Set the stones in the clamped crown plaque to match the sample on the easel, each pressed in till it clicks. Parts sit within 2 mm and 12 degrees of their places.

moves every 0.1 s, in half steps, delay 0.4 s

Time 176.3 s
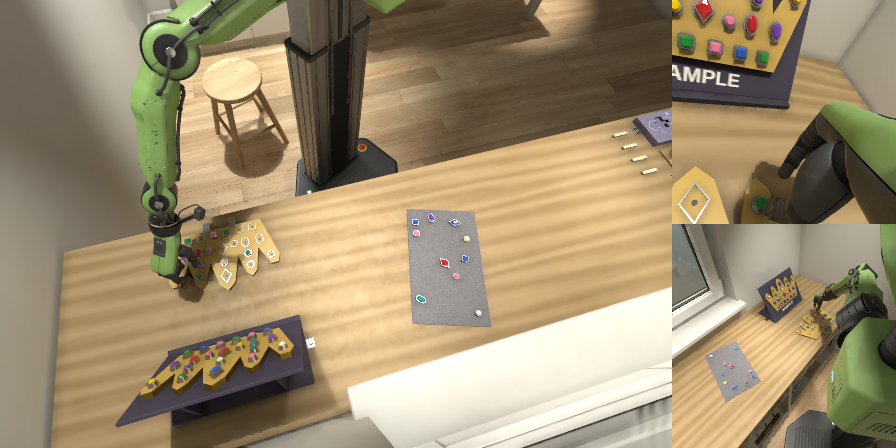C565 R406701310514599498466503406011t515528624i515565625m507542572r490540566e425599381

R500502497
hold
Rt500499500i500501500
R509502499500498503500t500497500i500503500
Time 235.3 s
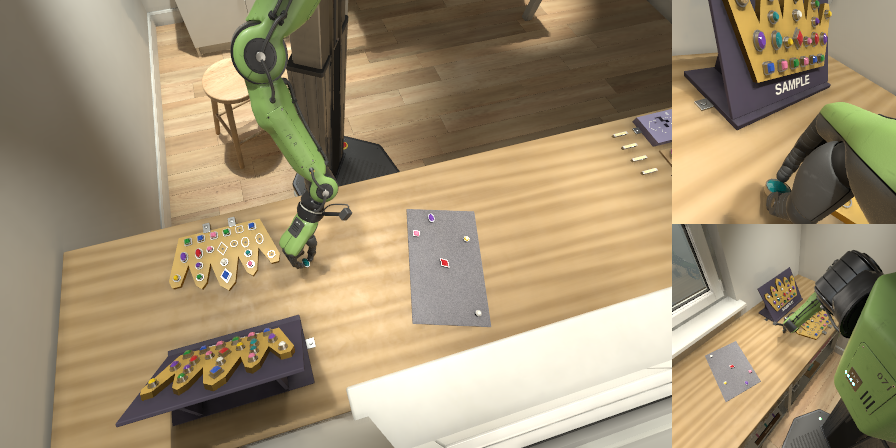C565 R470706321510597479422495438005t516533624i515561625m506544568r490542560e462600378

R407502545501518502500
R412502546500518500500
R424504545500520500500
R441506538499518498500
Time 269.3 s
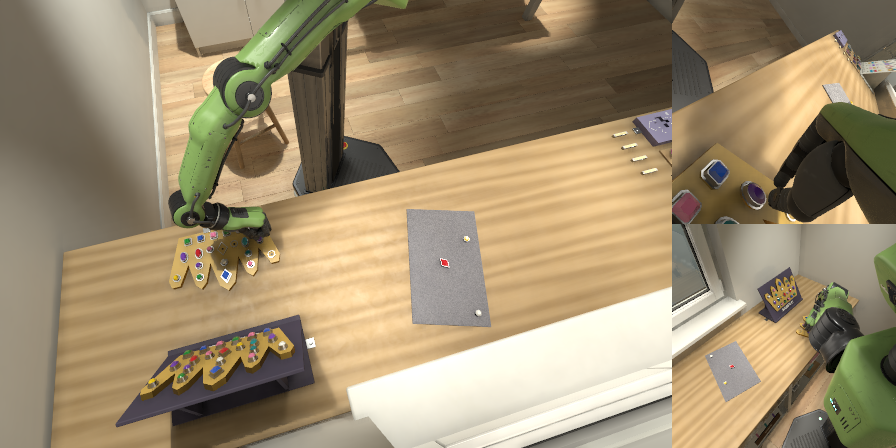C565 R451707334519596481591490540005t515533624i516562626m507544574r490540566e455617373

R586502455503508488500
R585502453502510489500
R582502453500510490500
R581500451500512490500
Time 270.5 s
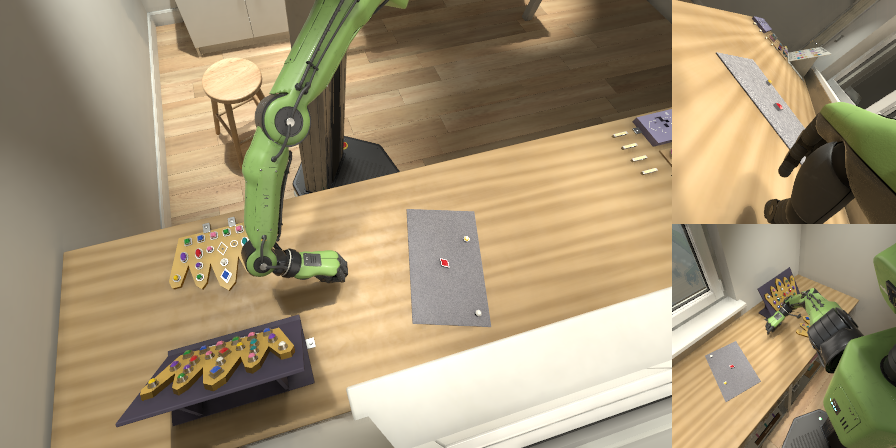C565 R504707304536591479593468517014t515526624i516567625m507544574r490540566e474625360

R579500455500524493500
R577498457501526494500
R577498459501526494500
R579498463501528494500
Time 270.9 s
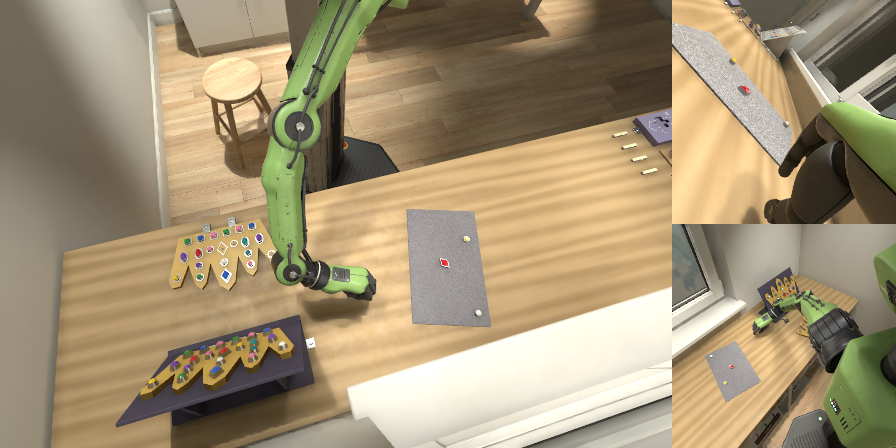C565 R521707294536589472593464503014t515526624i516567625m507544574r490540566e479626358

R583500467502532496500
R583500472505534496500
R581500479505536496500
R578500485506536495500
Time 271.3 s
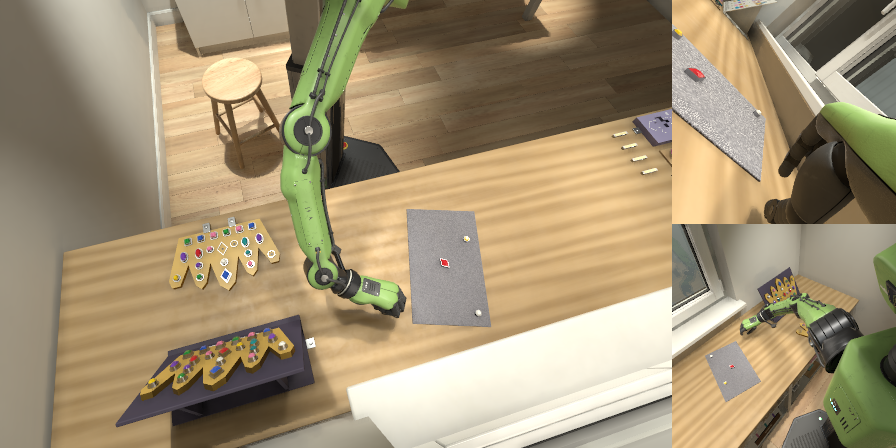C565 R535706286534588468591460486014t515526624i516567625m507544574r490540566e484629357

R573500494508536497500
R567500501509536499500
R561500510510536497500
R557498513510536497500
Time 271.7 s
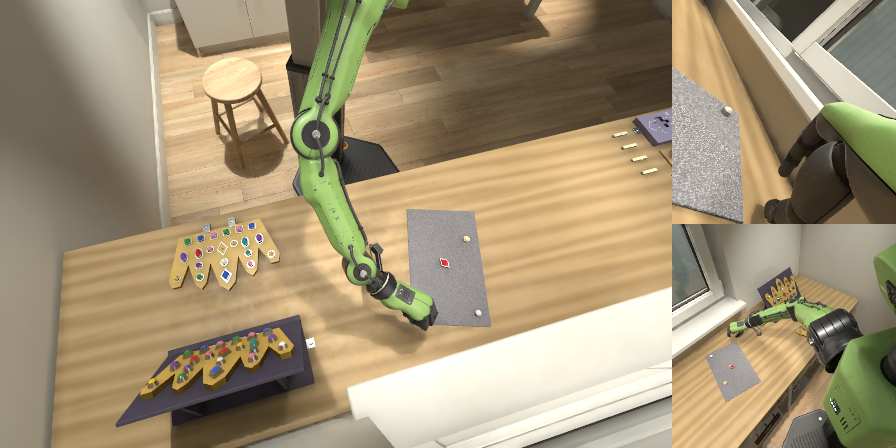C565 R552706281527589464583459462014t515526624i516567625m507544574r490540566e488632357

R551500515510536497500
R546500516512534496500
R540502518513534498500
R536502519513534498500
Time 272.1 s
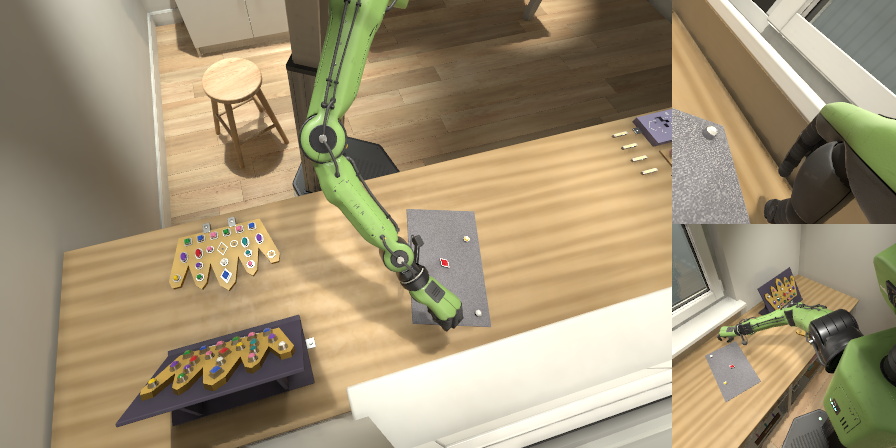C565 R565706282519592465569462439014t515526624i516567625m507544574r490540566e492637358

R533500518515534497500
R532500517515534497500
R529500513515534497500
R527500510516534498500
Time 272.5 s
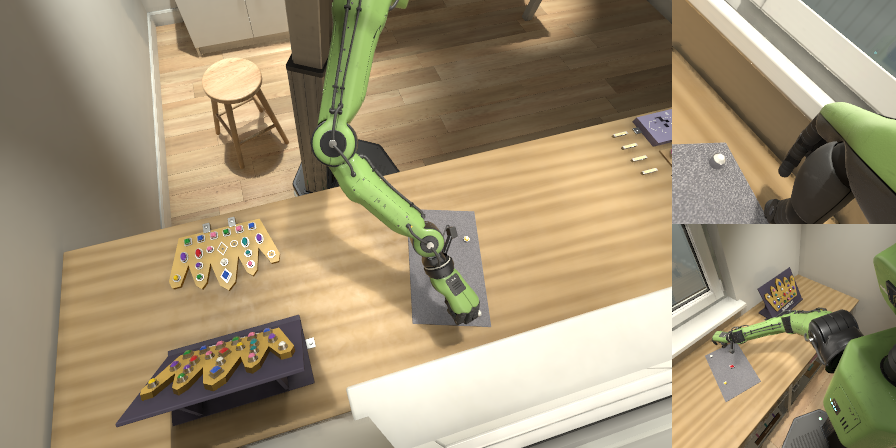C565 R574707287512595470547468418014t515526624i516567625m507544574r490540566e499643361

R525502507516534498500
R522504504516534495500
R520506498516532495500
R517506493516532498500
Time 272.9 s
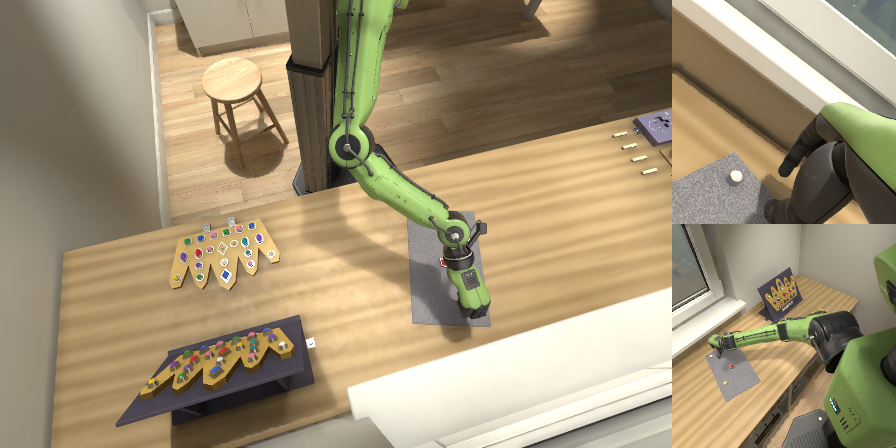C565 R580707289509597478527476407014t515526624i516567625m507544574r490540566e509647364

R515506489516530498500
R512504489513528498500
R507504490510522497500
R503502490507514500500
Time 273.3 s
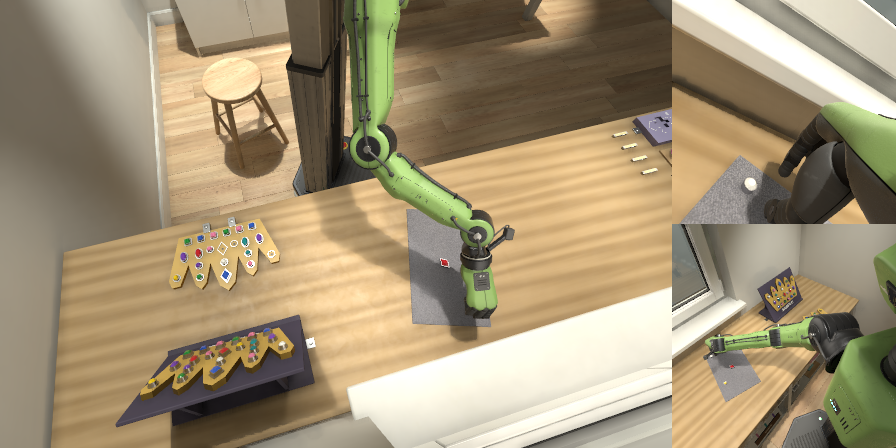C565 R585709289507599489500489401014t515526624i516567625m507544574r490540566e522648365

R499500496504508499500
R500498500
hold
hold
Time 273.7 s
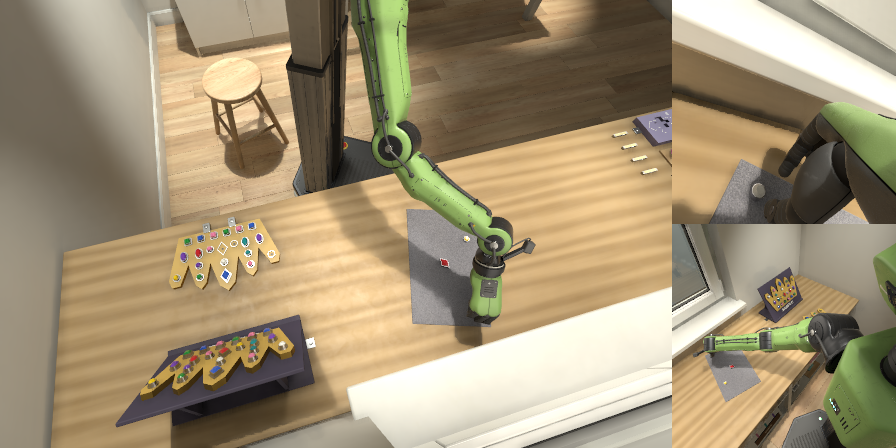C565 R586710287507600496487497401014t515526624i516567625m507544574r490540566e532646364

hold
hold
R509514499500498497500
R516528495503496493500
R513532498503498493500
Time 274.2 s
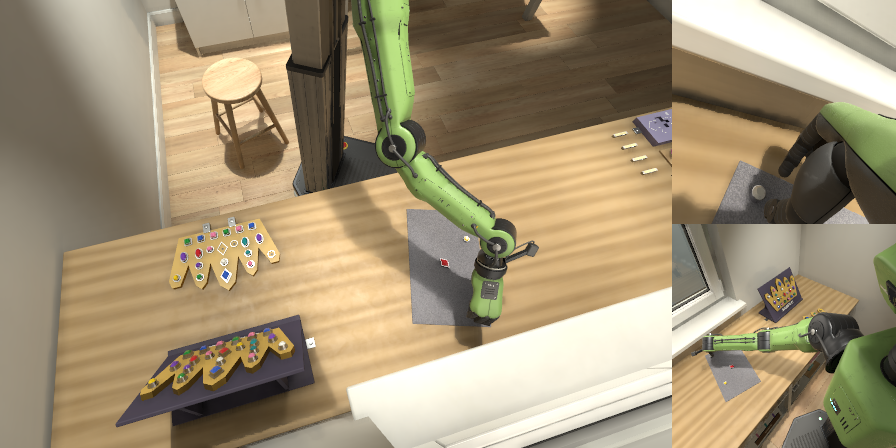C565 R586710287507600496485497401014t515526624i516567625m507544574r490540566e532646364

R504526499501498494500t500501500i499499500
R500518500t500505499i500498500r500500499
R500510500t500501500i500499500r500501500
R500504500t500503500i500498500r500500499
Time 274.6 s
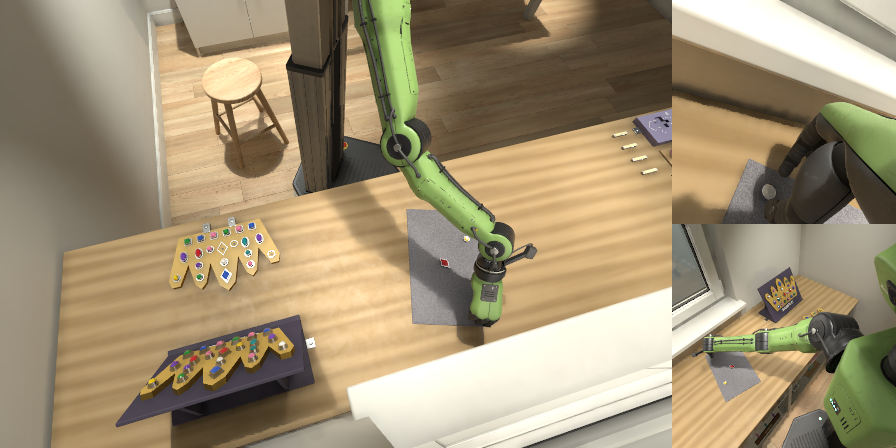C565 R589715287511599498487499401014t515526624i516567625m507544574r490540566e536645364

R500502500500500500500t500499500i500500501r500500501
Rt500503500i500497500r500500499
Rt501506499i501494499m500500497r500500497
R498504501t501507499i501493498
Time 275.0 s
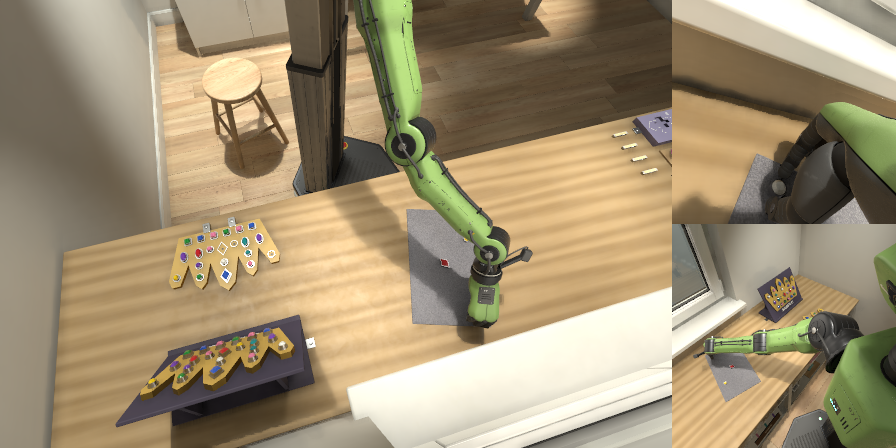C565 R589717287513599498488500401011t515529624i515566625m507544574r490541566e538644364

Rt501506499m500500497r500500497
R498502501t501505499i500496499m500500497r500500497
Ri500497499m500500497
Ri500496499m500500497r500500497
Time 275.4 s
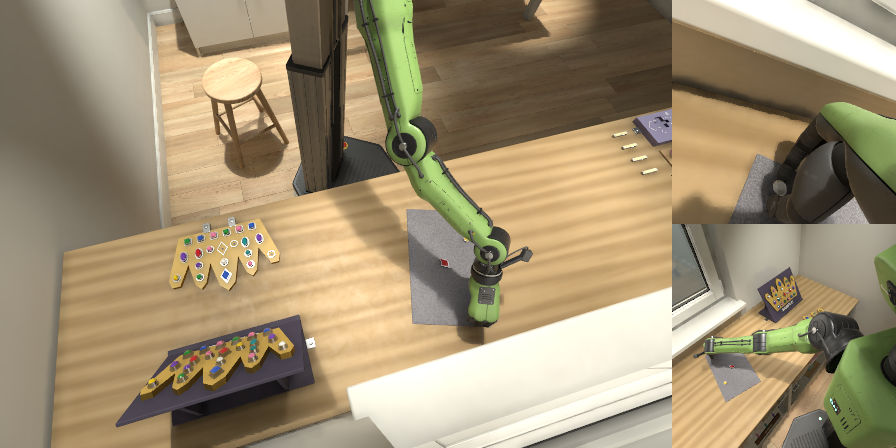C565 R589717287513599498488500401005t515533624i516561624m507544571r490540563e538644364

Rm500500497r500501498
Rt500505499m500500497r500501498
R497500500
R498486501498502501500m500501498r500501499
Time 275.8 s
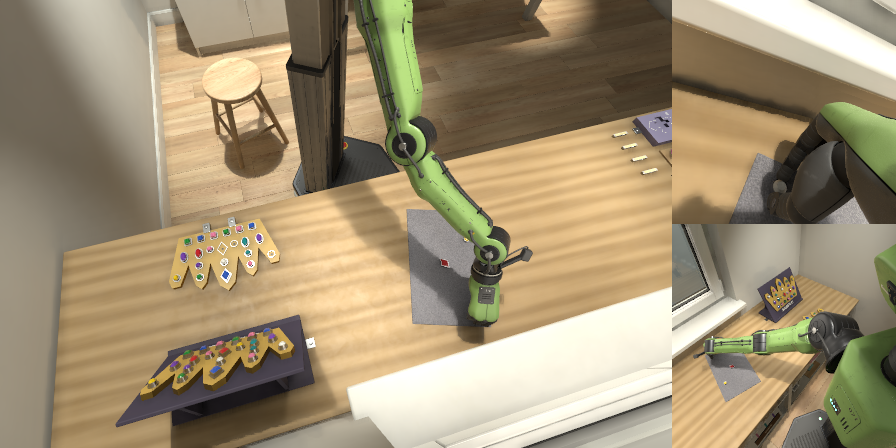C565 R589717287513599498488500401004t515533624i516561624m507544568r490540560e538644364

R498472501497502502500
R497470507490496497500
R494476512486490491500
R485480516481484484500
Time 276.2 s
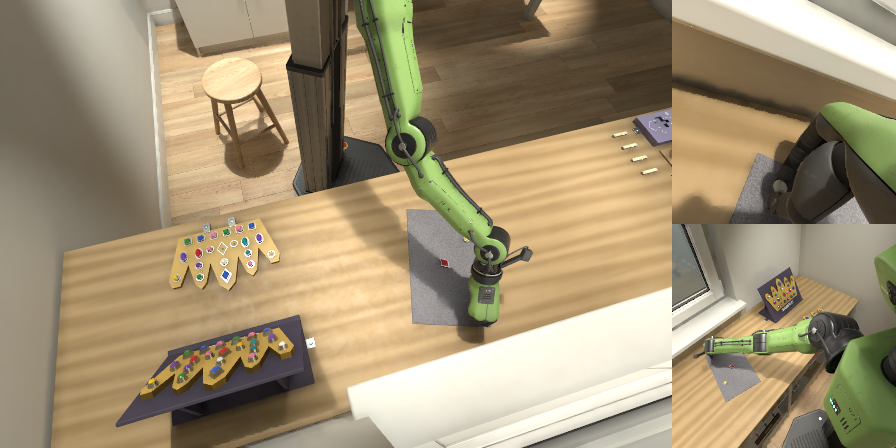C565 R589715287512599497487499401004t515534624i516561624m507545564r490542558e537645364

R479480515480480480500
R468484511482478478500
R459488505484476477500
R450496496488474479500
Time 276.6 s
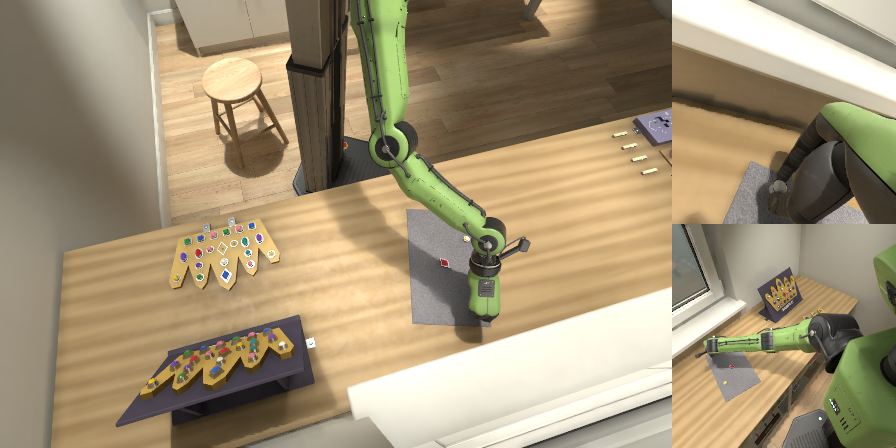C565 R587710289520597487495488401004t515534624i516561624m507545564r490542558e524649365

R444500491492472481500
R440500489495472484500
R436500487498472484500
R435500485502472486500
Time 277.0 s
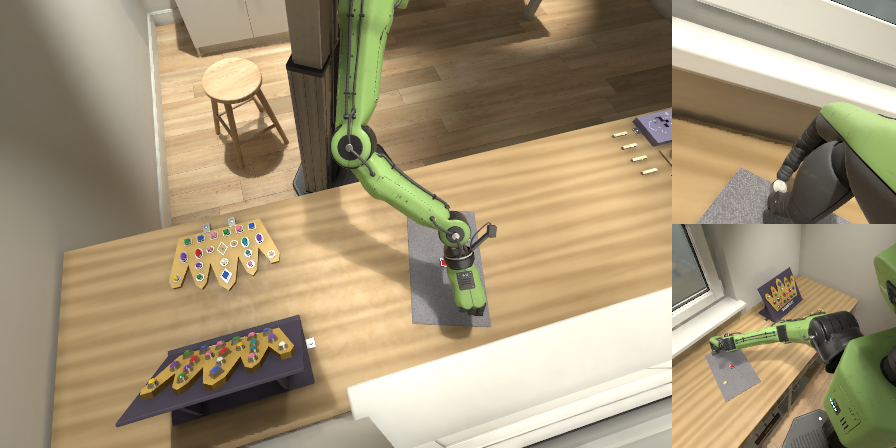C565 R578707289537591482510477403004t515534624i516561624m507545564r490542558e503646363

R433500486502474489500
R429500490504474492500
R425502495503474493500
R421502503504474495500
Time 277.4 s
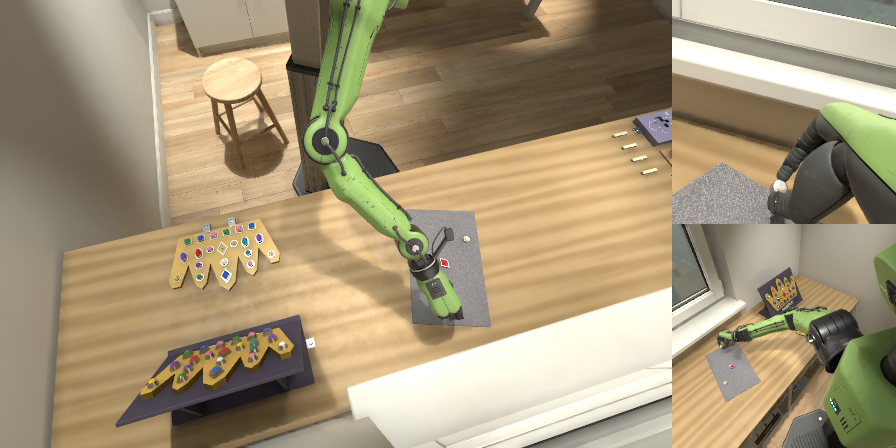C565 R567707287549587489525474407004t515534624i516561624m507545564r490542558e491637359

R415502509502474496500
R412500515503474498500
R412498519502476499500
R413498523501478502500
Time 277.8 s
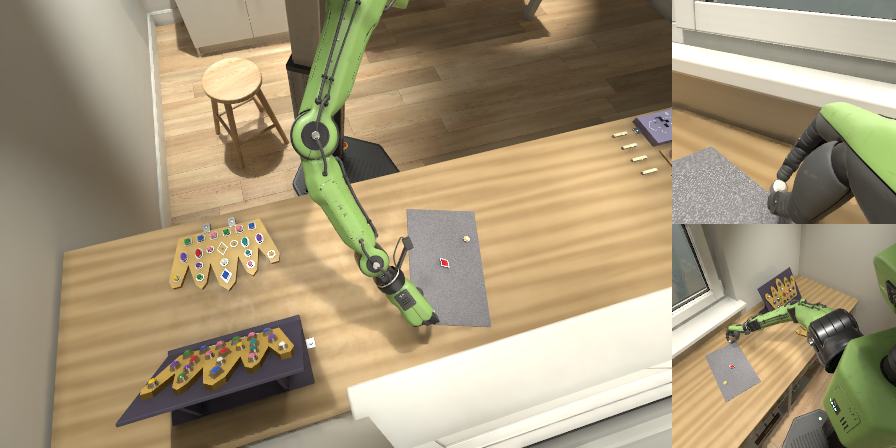C565 R551708286554584501541475412004t515534624i516561624m507545564r490542558e486632358

R414500528500480503500
R415498529501480504500
R416498531499482506500
R417498533499482506500
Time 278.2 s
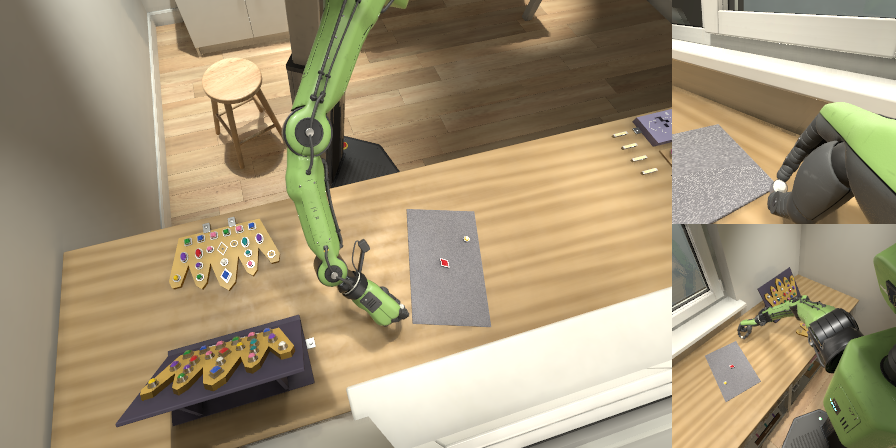C565 R532708290553584511555476420004t515534624i516561624m507545564r490542558e482630358

R419498534499484508500
R421496535499484508500
R420494536499482508500
R419494539498482511500
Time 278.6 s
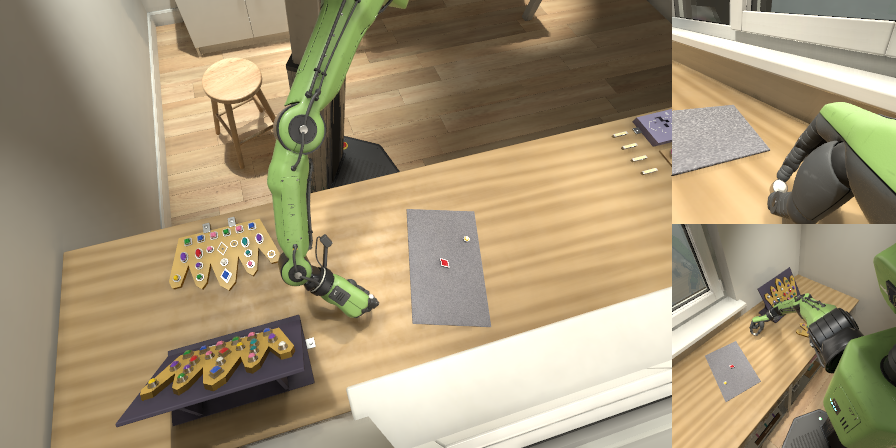C565 R514708297548586517566477429004t515534624i516561624m507545564r490542558e479629359

R418494540498484511500
R419494539498484514500
R422496539496482515500
R422496539496482515500
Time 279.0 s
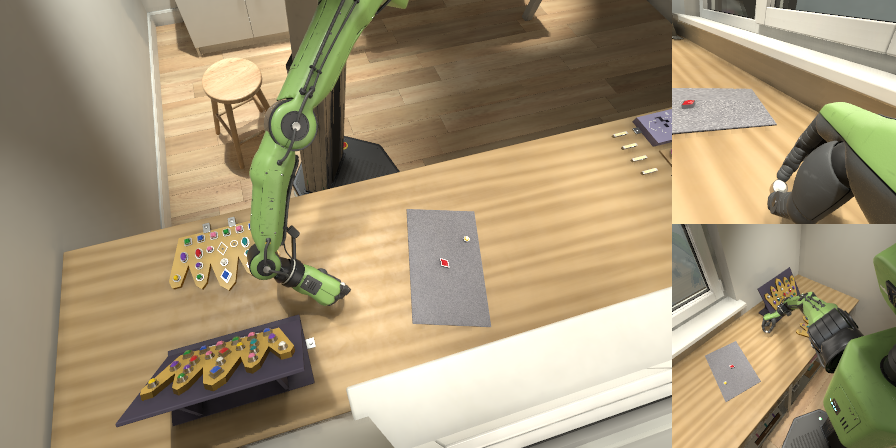C565 R497707304540589521576481438004t515534624i516561624m507545564r490542558e474627361

R419498539495484516500
R419500539493484517500
R421504540493484517500
R425504537492484516500
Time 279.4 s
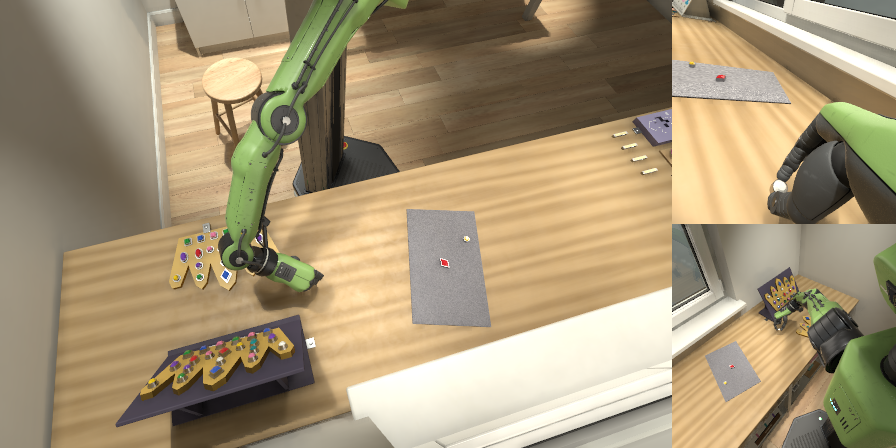C565 R477706314526594523586489450004t515534624i516561624m507545564r490542558e469624363

R432502532491486514500
R444502525491490511500
R460504519493492507500
R478502511
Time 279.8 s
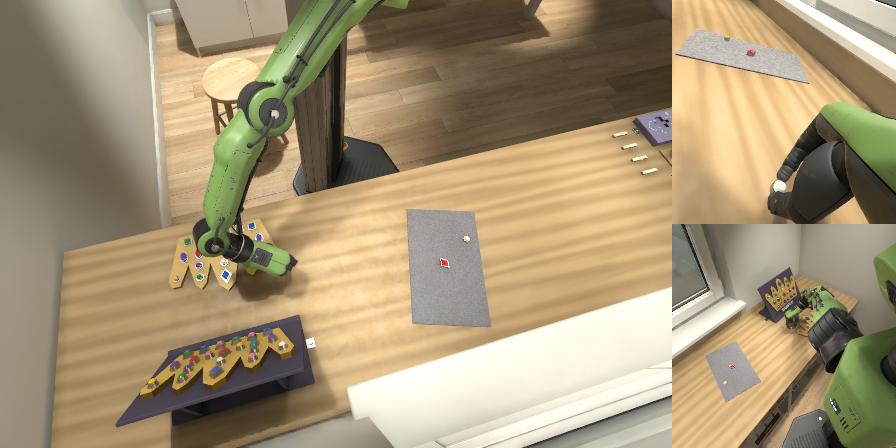C565 R460707321512597519592497461004t515534624i516561624m507545564r490542558e463621366

hold
R500500500
hold
R501502502
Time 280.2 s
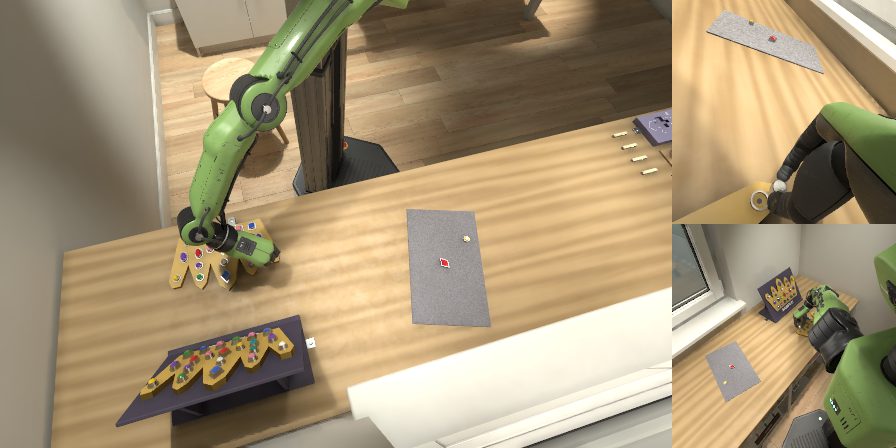C565 R452708324507599515594499465004t515534624i516561624m507545564r490542558e460621369

R503512510
R505522516
R505524514498500501500
R504520505496500501500
R503516500496502501500
